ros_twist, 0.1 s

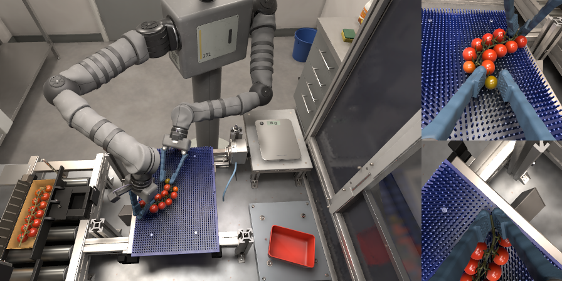R 512 -524 183, 15 -31 -94, -90 -44 0, 3. L 440 -391 185, 64 -60 -48, -68 -73 0, 18. Camera 890 -452 1033, -51 27 -82, 47 88 0

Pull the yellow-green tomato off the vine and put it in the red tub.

right_twist: {linear: {x: 0.000, y: 0.000, z: 0.000}, angular: {x: 0.00, y: 0.00, z: 0.00}}
right_gripper: {position: 0.000}
left_twist: {linear: {x: -0.007, y: 0.014, z: 0.005}, angular: {x: 0.00, y: 0.00, z: 0.00}}
left_gripper: {position: 0.013}
